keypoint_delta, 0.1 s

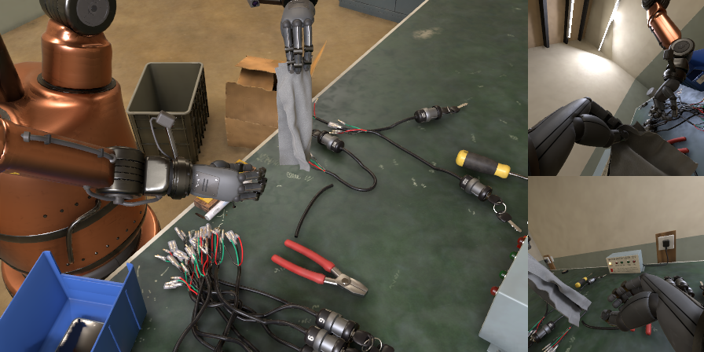R -47 602 647, 57 45 69, 79 -5 -61, 14, tips 12 26 104, 18 53 105, 3 52 105, -10 53 102. L 24 480 768, -2 83 -55, 3 55 83, 0, tips 11 -33 105, 15 -44 106, 4 -42 106, -10 -38 102. Camera 755, -3 69 72, 100 5 0

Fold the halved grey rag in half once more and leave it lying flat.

R503504497498482511505485505t500499500i500500500m500500500r500500500 L494484498509499498511499499t503479491i502514494m500506497r500500500
